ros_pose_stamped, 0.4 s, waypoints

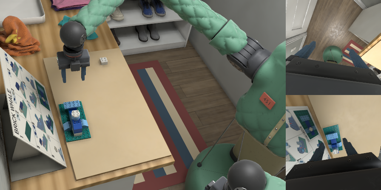R 734 -563 189, 0 0 -100, -92 39 0, 60. L 719 151 241, 0 0 -100, 0 -100 0, 110. Camera 1238 228 1134, -52 -44 -73, -75 64 14
right_pose: {position: {x: 0.7342, y: -0.5627, z: 0.1890}, orientation: {x: -0.554, y: 0.833, z: 0.002, w: 0.001}}
right_gripper: {position: 0.0595}
left_pose: {position: {x: 0.7186, y: 0.1507, z: 0.2412}, orientation: {x: -1.000, y: 0.000, z: 0.001, w: 0.001}}
left_gripper: {position: 0.1100}

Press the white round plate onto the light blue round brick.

right_pose: {position: {x: 0.7331, y: -0.5646, z: 0.1892}, orientation: {x: -0.554, y: 0.833, z: 0.002, w: -0.002}}
left_pose: {position: {x: 0.7190, y: 0.1499, z: 0.2408}, orientation: {x: -1.000, y: 0.000, z: 0.001, w: 0.001}}
